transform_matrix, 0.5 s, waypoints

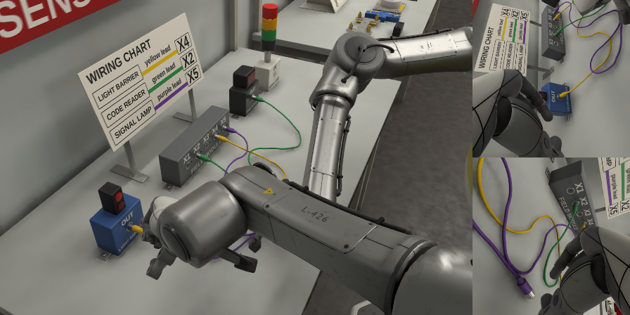R 511 164 49, -27 -51 -81, 88 -47 0, 12, tips 16 31 122, 18 71 124, 7 47 80, -11 43 71. L 618 465 192, 45 21 -87, -42 91 0, 12, tips 16 -31 122, 18 -71 124, 7 -47 80, -11 -44 71. Camera 336 808 731, 30 -72 -62, -93 -38 0
right matrix: 0.383 0.883 -0.272 0.511 0.719 -0.469 -0.513 0.164 -0.580 0.001 -0.815 0.049; gripper: 0.012; thumb: 0.016 0.031 0.122; index: 0.018 0.071 0.124; middle: 0.007 0.047 0.080; ring: -0.011 0.043 0.071
left matrix: -0.790 -0.419 0.448 0.618 -0.363 0.908 0.209 0.465 -0.495 0.003 -0.869 0.192; gripper: 0.012; thumb: 0.016 -0.031 0.122; index: 0.018 -0.071 0.124; middle: 0.007 -0.047 0.080; ring: -0.011 -0.044 0.071

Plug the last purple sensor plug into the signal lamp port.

right matrix: 0.380 0.885 -0.268 0.508 0.723 -0.465 -0.511 0.162 -0.577 0.001 -0.817 0.042; thumb: 0.017 0.031 0.122; middle: 0.007 0.047 0.079
left matrix: -0.790 -0.419 0.448 0.618 -0.363 0.908 0.209 0.465 -0.495 0.003 -0.869 0.191; thumb: 0.017 -0.031 0.122
